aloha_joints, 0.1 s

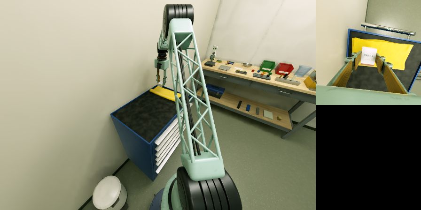R joints 30 49 70 0 61 42, 860 -469 331, 0 1 -100, -95 -31 0, 56. Torso joints 178. Base. Camera 49 160 877, 62 -45 -64, -58 -81 0
[0.516, 0.857, 1.217, 0.004, 1.072, 0.741, 0.32, 0.178, 0.000, 0.000, 0.000]

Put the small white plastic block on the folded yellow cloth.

[0.517, 0.854, 1.221, 0.006, 1.066, 0.739, 0.26, 0.178, 0.005, 0.001, 0.005]
